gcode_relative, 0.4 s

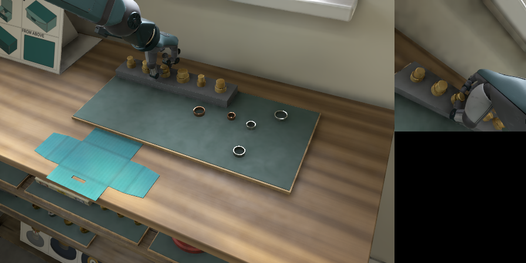R 696 22 40, 0 0 -100, 100 1 0, 9, tips 18 30 106, 18 64 108, 7 44 65. Camera 170 -525 584, 53 46 -71, 62 -79 -5

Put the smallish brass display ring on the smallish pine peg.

G91 G1 X-7.7 Y-24.8 Z20.6 A-0.2 B0.1 C-2.1 S22.0
M100 (thumb) -1.2 -7.6 0.3
M100 (index) -1.4 8.3 0.4
M100 (middle) 0.0 0.5 6.1
